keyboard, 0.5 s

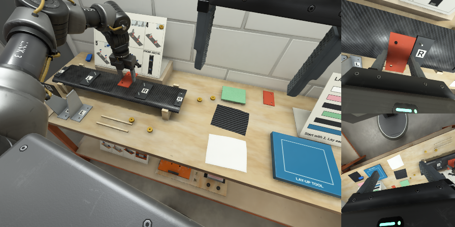R 97 131 174, 0 100 0, -90 0 44, 110. L -213 524 635, -1 100 0, 95 1 -32, 57. Base. Head 26 52. Camera 673, 0 79 62, 100 0 0

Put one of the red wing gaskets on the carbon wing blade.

L> d18 f5 s6 x9
